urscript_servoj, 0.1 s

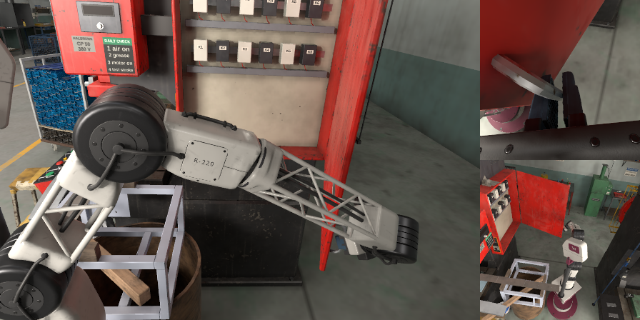R joints 39 -11 39 93 47 80 -122, 624 -308 1134, 30 69 -66, 92 -40 0, 10. Camera -94 -522 1714, 68 59 -44, 67 -74 5
servoj([0.6737, -0.1889, 0.6729, 1.6161, 0.8255, 1.4038, -2.1335])
rq_move(228)

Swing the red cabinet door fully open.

servoj([0.7008, -0.0875, 0.6555, 1.5157, 0.8157, 1.4621, -2.1643])
rq_move(255)
